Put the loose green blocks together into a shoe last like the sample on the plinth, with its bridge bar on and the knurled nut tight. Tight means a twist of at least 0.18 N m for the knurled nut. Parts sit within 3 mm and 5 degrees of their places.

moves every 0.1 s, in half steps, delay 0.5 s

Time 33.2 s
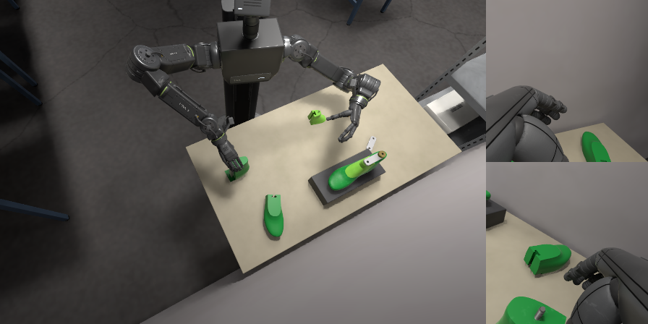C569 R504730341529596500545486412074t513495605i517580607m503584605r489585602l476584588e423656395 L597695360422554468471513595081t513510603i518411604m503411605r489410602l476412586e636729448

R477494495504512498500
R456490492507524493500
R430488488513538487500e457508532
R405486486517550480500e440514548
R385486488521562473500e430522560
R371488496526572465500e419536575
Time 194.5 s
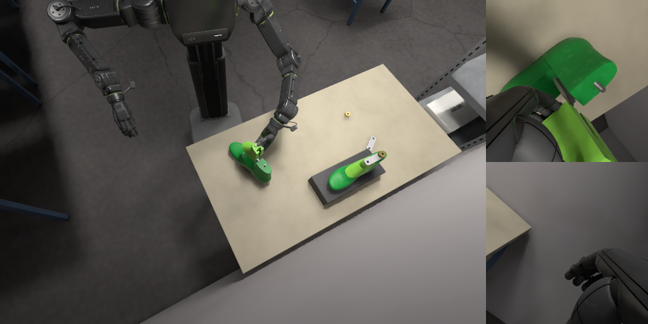C569 R397717369515594469540466415073t512496605i517581606m503582605r489582602l477582589e337665460 L527728353429498429498400505066t513499604i518420605m503420606r490421602l477420590e564714460

L504514498
L504512500
L503510502
L502508501r500503500l500501501
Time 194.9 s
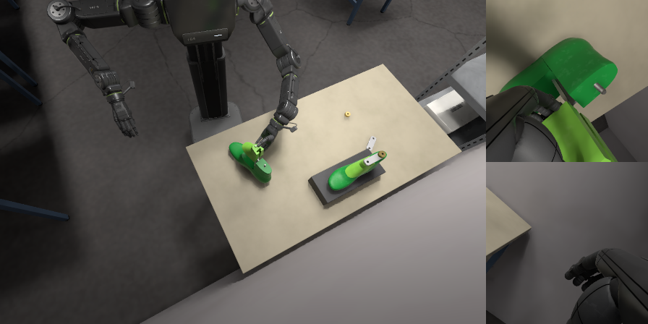C569 R397717369515594469540466415073t512496605i517581606m503582605r489582602l477582589e337665460 L527730352429497430498400506066t513499604i518420605m503420606r490421602l477420590e563714460

L499506502
L499504502
L500504504
L499502506
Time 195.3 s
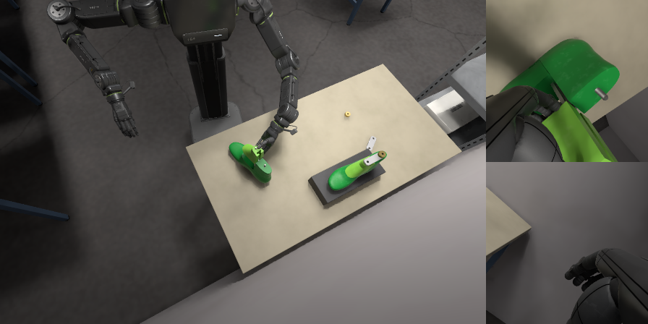C569 R397717369515594469540466415073t512496605i517581606m503582605r489582602l477582589e337665460 L528732351428496431499400506066t512499604i518420605m504420606r490421603l477420590e562714459

L499500506
L499500506
L500502504
L501504503
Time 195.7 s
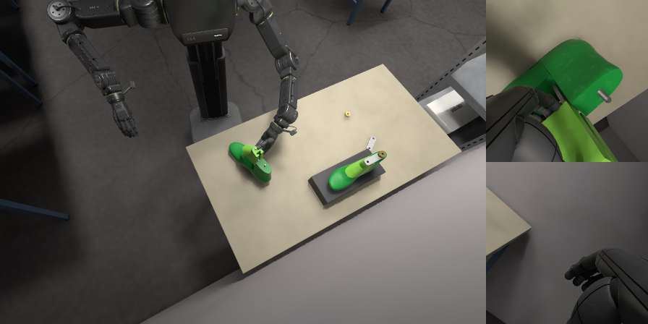C569 R397717369515594469540466415073t512496605i517581606m503582605r489582602l477582589e337665460 L527733351428497431499400506066t512499604i518420605m504420606r490421603l477420590e562715459

L502508501
L502512501
L502520501
L502526501
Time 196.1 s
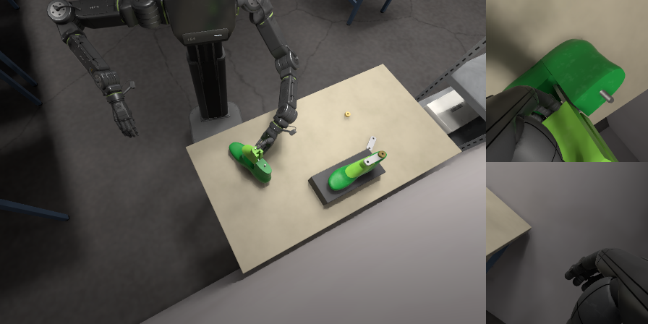C569 R397717369515594469540466415073t512496605i517581606m503582605r489582602l477582589e337665460 L527734352428497430499400506066t512499604i518420605m504420606r490421603l477420590e562715460

L502520501
hold
Lt501474498m499504499r500504500l499502501
L501498503
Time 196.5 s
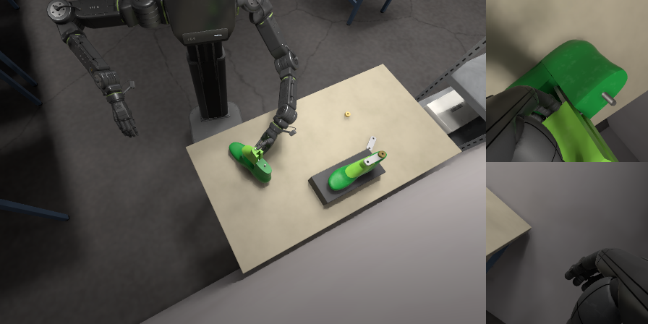C569 R397717369515594469540466415073t512496605i517581606m503582605r489582602l477582589e337665460 L527735352428496430498400507066t512499604i518420605m504420606r490421602l477420590e561715460

hold
L501500503
L501506503
L500514504
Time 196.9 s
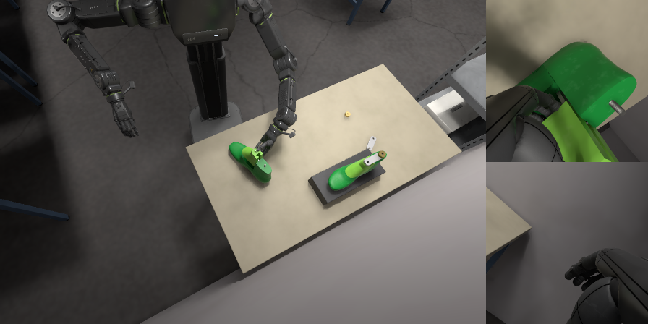C569 R397717369515594469540466415073t512496605i517581606m503582605r489582602l477582589e337665460 L527739352428496431499400506066t512499604i517420605m504420606r490421602l477420590e560716460

L500522504
L500526504
L500526504
L501522503
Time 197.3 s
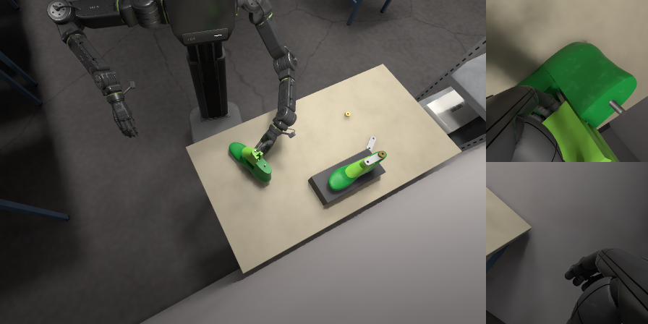C569 R397717369515594469540466415073t512496605i517581606m503582605r489582602l477582589e337665460 L527739352428497431499400506066t513499604i517420605m503420605r490421602l477420590e560716460

L501514503
Lt498474498r500504500l500501500
L501502503
hold
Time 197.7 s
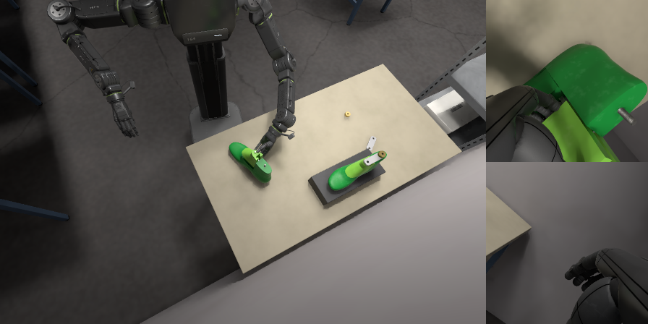C569 R397717369515594469540466415073t512496605i517581606m503582605r489582602l477582589e337665460 L527743352428496431499400507066t514499604i518420605m503420605r490421602l477420590e559717460

hold
L501500503t499487500i500506501m500501500r500502500
L501498503t500499500i500499500m500499500r500499500l500499500
L504496505t500501500
L506496509t500501500i500498500m500498500r500498500l500498499
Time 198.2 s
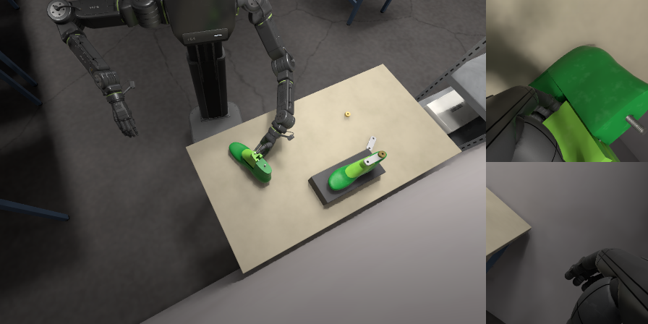C569 R397717369515594469540466415073t512496605i517581606m503582605r489582602l477582589e337665460 L528745352428497431498400507066t514500604i518421605m503421605r490422602l477421590e558718460

L511498513t500501500i500498500m500497500r500498500l500497499
L514500516t500502500i500497500m500497500r500497500l499497498
L517502518t499507500i500497500m500493500r500494500l499494497
L518502516t499506500i500495499m500492499r500494500e514494511
L517502518t499503500m500492499r500497500l500498499
L516498517m500496500
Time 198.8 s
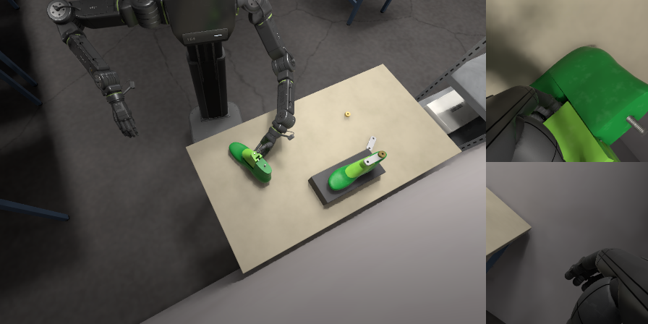C569 R397717369515594469540466415073t512496605i517581606m503582605r489582602l477582589e337665460 L528745352428497431498400506071t514502604i517418605m503419605r489420602l478420590e558718460

L518496520t500499500i501500500
L523488524t500501500i501499500m500497500r500499500l500499499
L529476529m500500501l500499500
L535460535t500502499m500501500r500498500
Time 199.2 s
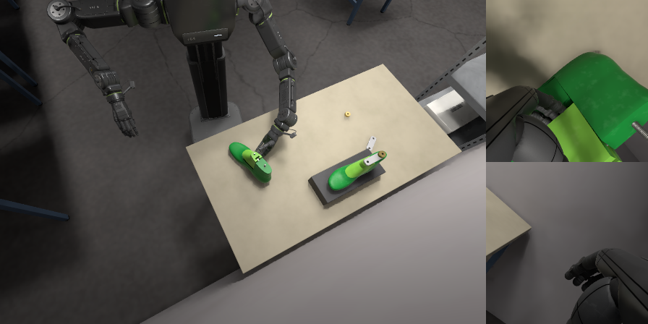C569 R397717369515594469540466415073t512496605i517581606m503582605r489582602l477582589e337665460 L531746355428497430499400506081t513508604i517411604m503412605r489413602l477414587e561718463

L539432540t500502499i500501500r500498500l500499500
L537412539l500498499
L527428528
hold
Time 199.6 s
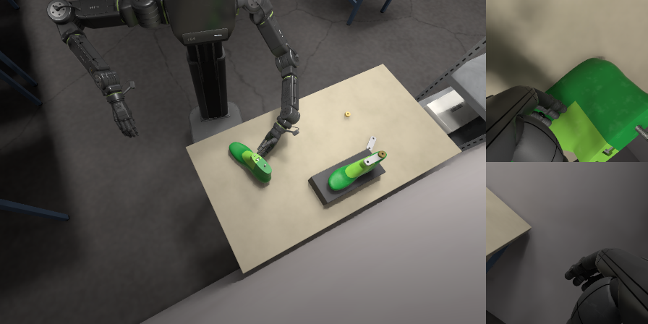C569 R397717369515594469540466415073t512496605i517581606m503582605r489582602l477582589e337665460 L534745358428497430499400506081t513508604i518410604m503409605r489413602l477415587e563717466

hold
hold
hold
L501498503
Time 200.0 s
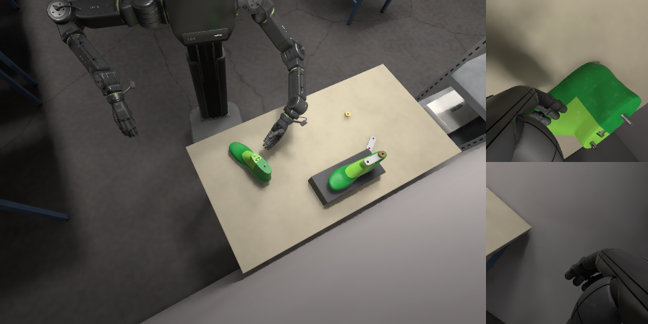C569 R397717369515594469540466415073t512496605i517581606m503582605r489582602l477582589e337665460 L541732365429497430498400506081t513510603i518411604m503410605r489410602l477412586e571712473

hold
hold
hold
hold
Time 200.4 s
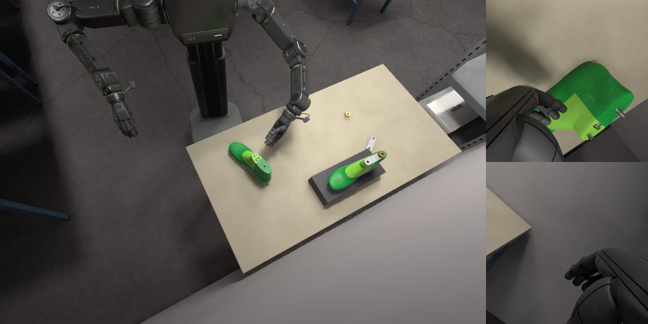C569 R397717369515594469540466415073t512496605i517581606m503582605r489582602l477582589e337665460 L541730365428497430499400506081t513510603i518411604m503410605r489410602l477412586e572712473

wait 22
B501501500
B505507500
B513516500
B521527500
B528536501
B533543501
B537547501
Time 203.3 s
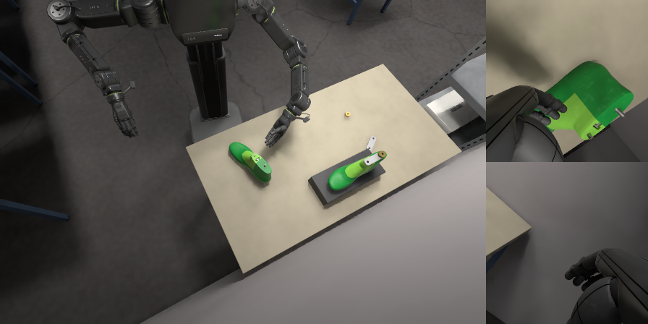C569 R398717369515594469540466415073t512496605i517581606m503582605r489582602l477582589e339665459 L542730365428497430499400506081t513510603i518411604m503410605r489410602l477412586e573712473

B538548500
B536546500
B532542501
B527535501
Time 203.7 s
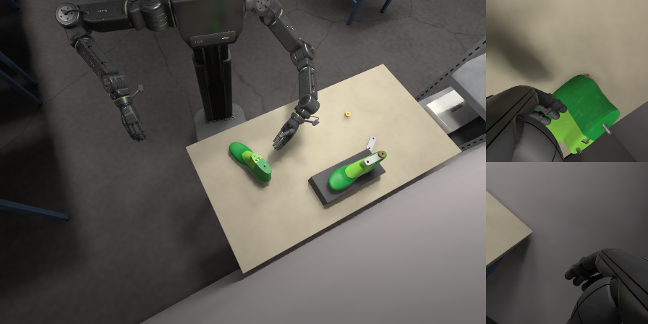C569 R409717364515594469540465415073t512496605i517581606m503582605r489582602l477582589e350665453 L553730360428497430498400507081t513510603i518411604m503410605r489410602l477412586e584712468

B521526500
B513516500
hold
hold
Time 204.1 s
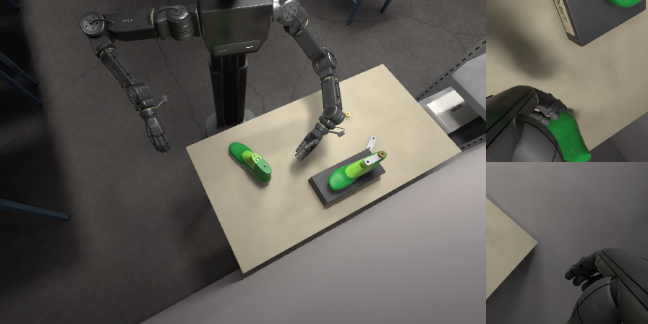C569 R437717350515594469540466415073t512496605i517581606m503582605r489582602l477582589e379665440 L581731347428496430499400506081t513510603i518411604m503410605r489410602l477412586e613712455

hold
hold
hold
hold
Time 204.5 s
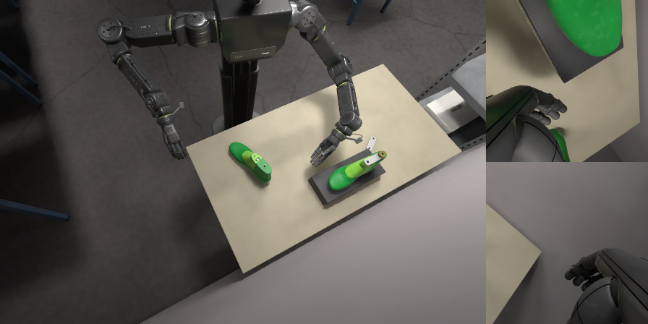C569 R449717345514594469540466415073t512496605i517581606m503582605r489582602l477582589e388665437 L593731342428496430499400506081t513510603i518411604m503410605r489410602l477412586e622712451

hold
hold
hold
hold
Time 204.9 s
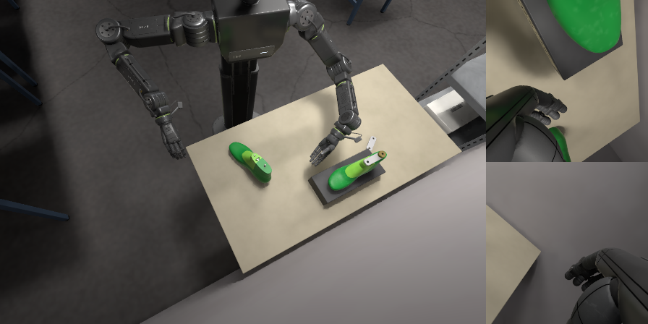C569 R447717346515594469540466415073t512496605i517581606m503582605r489582602l477582589e388665436 L592730343428497430498400507081t513510603i518411604m503410605r489410602l477412586e622712451

hold
hold
hold
hold
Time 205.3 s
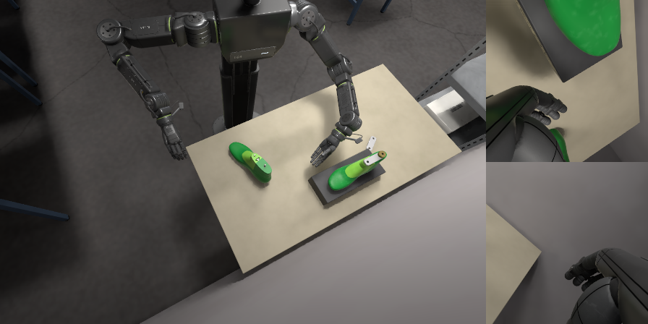C569 R448717345515594469540466415073t512496605i517581606m503582605r489582602l477582589e388665436 L592730343428496430499400506081t513510603i518411604m503410605r489410602l477412586e622712451

hold
hold
hold
hold
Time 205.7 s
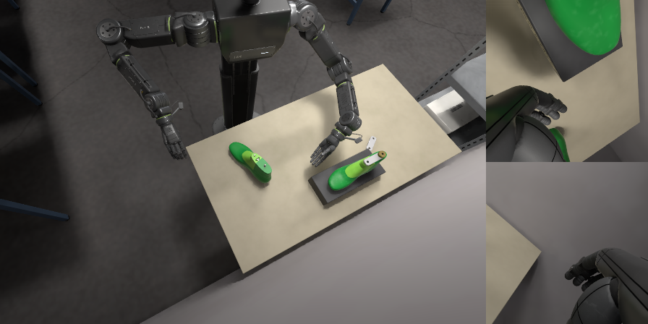C569 R448717345515594469540466415073t512496605i517581606m503582605r489582602l477582589e388665436 L592730342428496430499400506081t513510603i518411604m503410605r489410602l477412586e622712451

Lr500513501l500504502
Li501500500m501500500r500537494l502524506
Li502500500m502500500r502552471l505549493
Lr502539455l506549469
Lr502518462l503528461
Lr501503481l501507474
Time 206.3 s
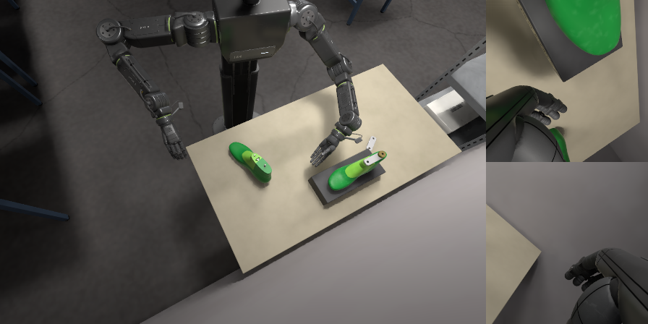C569 R448717345515594469540466415073t512496605i517581606m503582605r489582602l477582589e388665436 L592730343428496430499400506081t513510603i518411604m503410605r489411602l477412586e622712451

Ll500499489
hold
hold
Lr500499499l500500499
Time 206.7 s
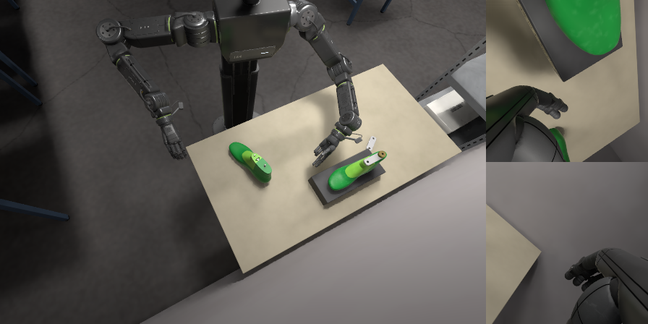C569 R448717346515594469540466415073t512496605i517581606m503582605r489582602l477582589e388665436 L592730343428496430499400506081t513510603i520411604m505410605r491466566l482467569e622712451

hold
hold
hold
L514502508502504489500t500497501i500502501m500501500
L527504514504508479500t500488501i500511501m500507500
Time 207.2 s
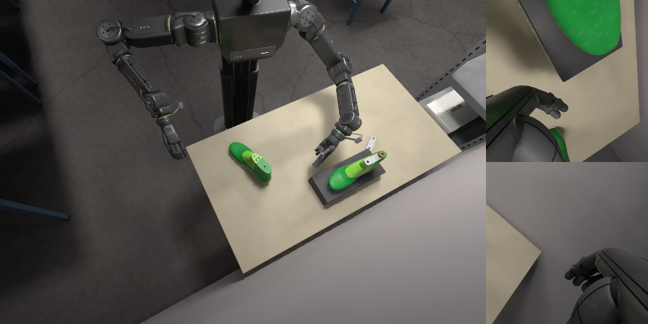C569 R448717346515594469540466415073t512496605i517581606m503582605r489582602l477582589e388665436 L592730343428496430499400506081t513510603i520411604m505410605r492466555l482467550e622712451

L541508521504510470500t500483501i500516501m500512500
L548510525504512463500t500485501i500513500m500512500
L551510524506514459500t500494500i500505500m500512500
L550510526507516458500t500495500i500505500m500507500
L550510526507514458500t500494500m500502500
L550510526505514458500t500499500i500502500m500502500
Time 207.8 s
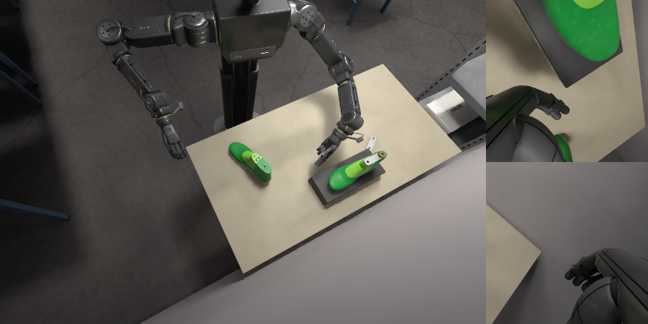C569 R448717345515594469540466415073t512496605i517581606m503582605r489582602l477582589e388665436 L595731344427503432491401505074t513503604i520419605m505415605r492466555l482467550e623711451

L550512526506514456500t500496500i500502500m500503500
L551512524507514458500t501488499i499506500m500508499r500500498l500500498
L551512524507514458500t499500500i500501500m500501500r500500501l501500500
L552512522507516458500t500504500m500500501r500500501
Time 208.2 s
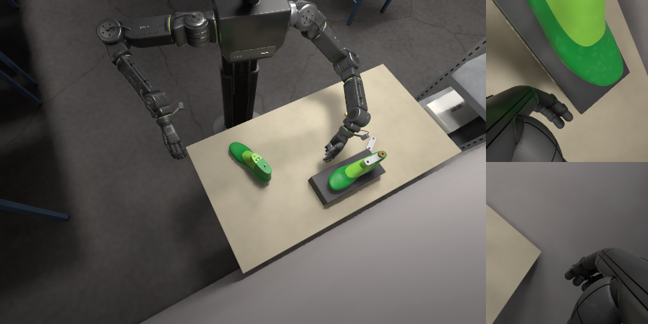C569 R448717346515594469540466415073t512496605i517581606m503582605r489582602l477582589e388665436 L605734349424526440465406504050t513491604i520430605m505428605r492466555l482467550e629704452

L551512524506516459500l500500501
L549512523506514459500t500503500
L548514525507514458500m500500499
L548512525506514456500
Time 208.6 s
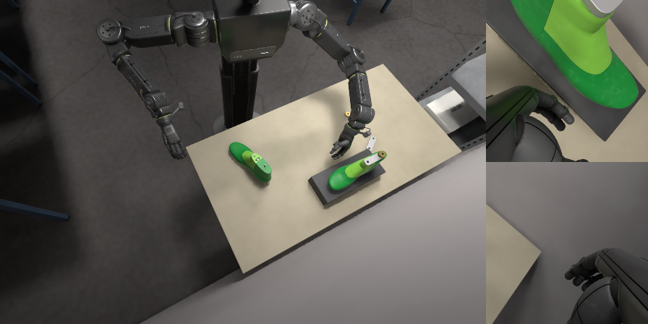C569 R448717346515594469540466415073t512496605i517581606m503582605r489582602l477582589e388665436 L613737352428545447445417504038t513484604i520434605m505433605r492466554l482467549e631701453

L548512525506514456500
L546514524506514459500
L546516524507514458500
L545516525507514458500
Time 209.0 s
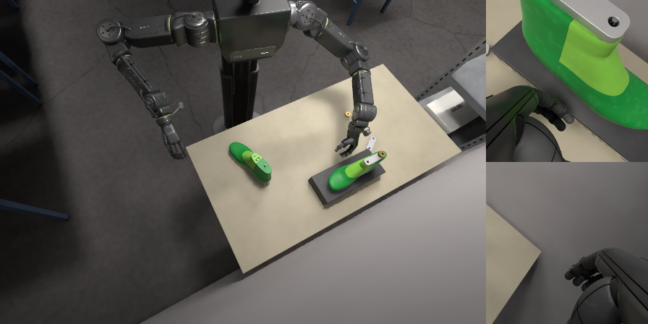C569 R448717346515594469540466415073t512496605i517581606m503582605r489582602l477582589e388665436 L622740357437564455427433507046t513490604i520432605m505431606r492466556l482467550e633697455

L544516527506514456500
L544516527505514458500
L543518529506514459500
L544516527507514458500
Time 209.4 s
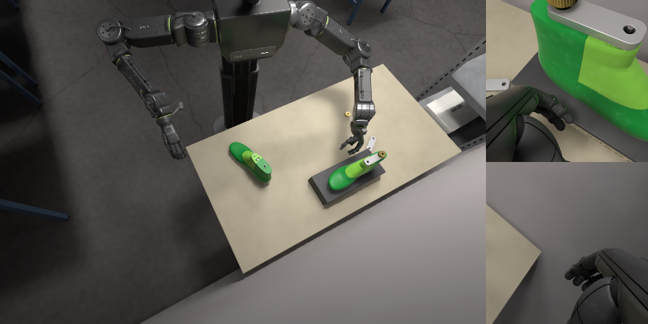C569 R448717346515594469540466415073t512496605i517581606m503582605r489582602l477582589e388665436 L631743361452580463413453512046t513490604i520432605m505431605r492466556l482467550e635695456

L545516525507514458500
L546516524506516456500
L546516524506516459500
L547516527506514459500
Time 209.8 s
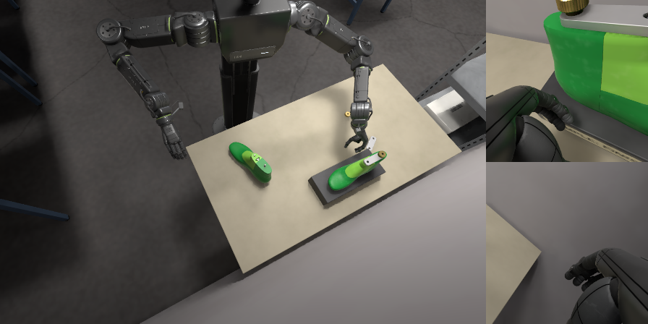C569 R448717346515594469540466415073t512496605i517581606m503582605r489582602l477582589e388665436 L641747366474592470404479520046t513490604i520432605m505431605r492466556l482467550e636693460

L547516527505514458500e504494509
L547516527506514456500
L547516527506514456500
L547518527506514459500
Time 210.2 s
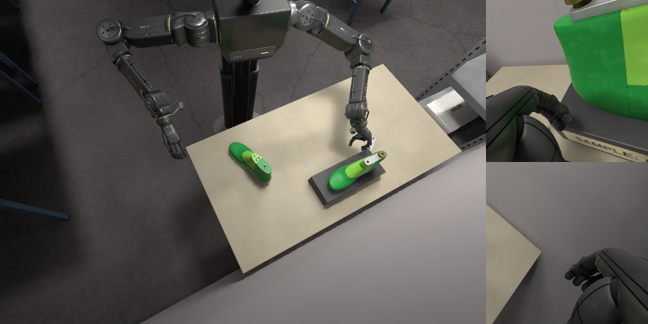C569 R448717346515594469540466415073t512496605i517581606m503582605r489582602l477582589e388665436 L648750370493597475404500528046t513490604i520432605m505431605r492466556l482467550e637692462

L547518527507512469500
L549518528510510483500
L553518528517508503500
L558516528520504521500
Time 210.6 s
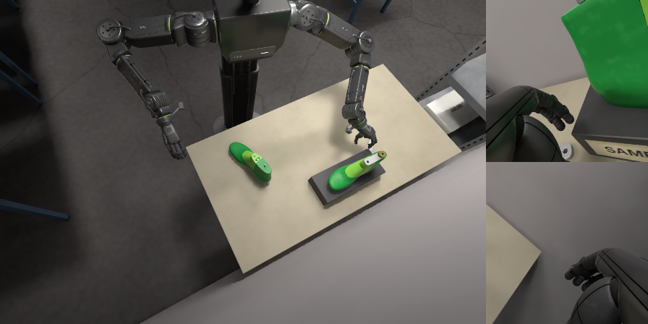C569 R448717346515594469540466415073t512496605i517581606m503582605r489582602l477582589e388665436 L658753374516596478410523537046t513490604i520432605m505431605r492466556l482467550e637691464

L560514528521502534500
L557514526521500539500
L550510521519500535500
L542506516514500530500
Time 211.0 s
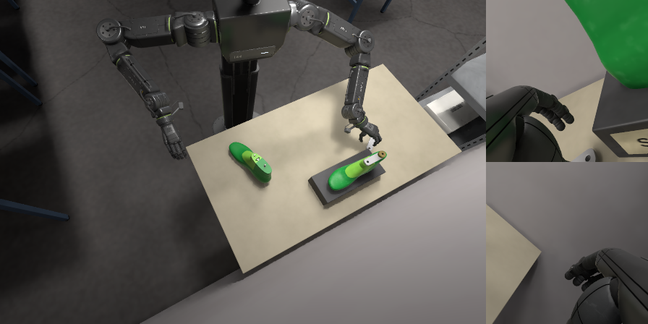C569 R448717346515594469540466415073t512496605i517581606m503582605r489582602l477582589e388665436 L667756378530594481418535545046t513490604i520432605m505431605r492466556l482467550e637691466

L526502511509500520500
L513500506
hold
hold
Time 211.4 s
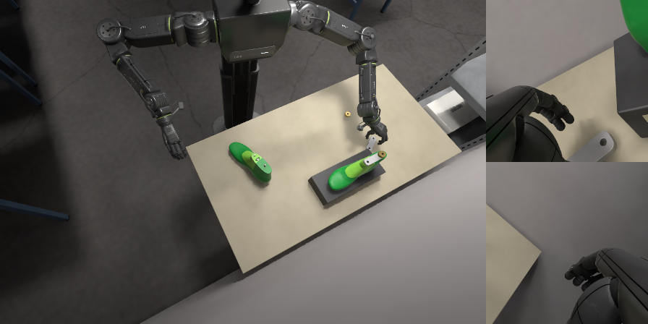C569 R448717346515594469540466415073t512496605i517581606m503582605r489582602l477582589e388665436 L676760383511599494414512549046t513490604i520432605m505431605r492466556l482467550e639688466

hold
hold
hold
hold
